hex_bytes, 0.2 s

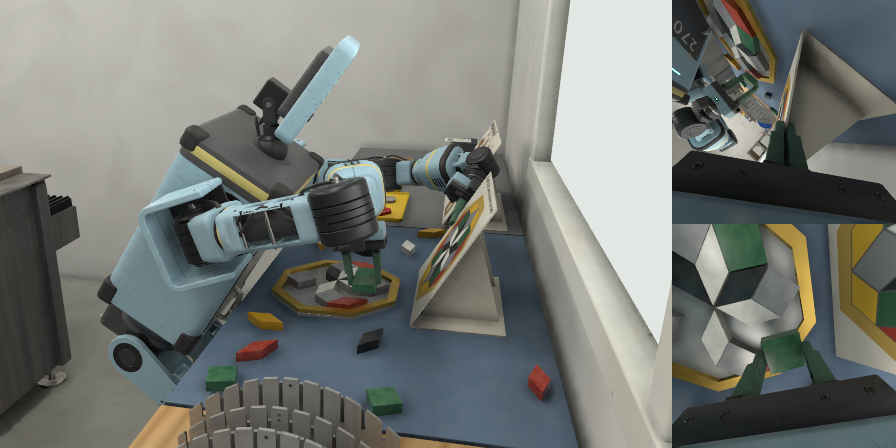R 66 544 1231, 14 99 -3, 97 -14 -18, 49. L 291 473 1412, -44 50 -75, 85 50 -17, 3. Base. Camera 1464, 0 32 95, 100 -1 0

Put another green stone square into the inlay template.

89377A8507F57E8813A4E800800800800800800FEF800800800
